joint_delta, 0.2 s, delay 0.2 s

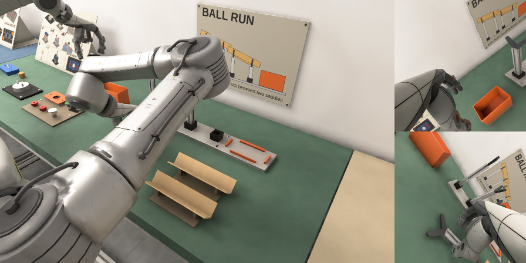R joints 105 20 -85 105 -114 95 -89, 488 78 850, 5 -32 -95, 99 16 0, 45, tips 14 20 134, 26 81 135, 7 82 135, -11 43 72. L joints 63 90 -41 95 -94 74 -156, 610 428 1013, 0 0 -100, -100 -2 0, 69, tips 12 -8 134, 25 -94 135, 7 -94 135, -11 -44 71. Torso joints 561. Base. Camera 41 -498 1387, 65 49 -58, 61 -79 1

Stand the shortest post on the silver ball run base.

R480486479499474489518499t500500500i500500500m500500500r500500500 L500500500500500499500499t500500500i500500500m500500500r500500500 B500500500
